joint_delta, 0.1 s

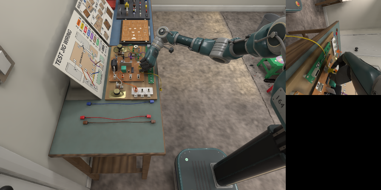R joints 1 41 24 61 -85 82 30, 461 -483 830, 71 4 -70, -2 100 4, 3, tips 15 34 124, 16 59 126, 7 45 63, -10 43 56, -22 42 51. Torso joints 777. Base. Camera 478 207 1550, -3 -57 -82, -100 3 1

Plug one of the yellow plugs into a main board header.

R503499498496499499498497t502514495i502486495m500500500r500499500l501500500 B500500500
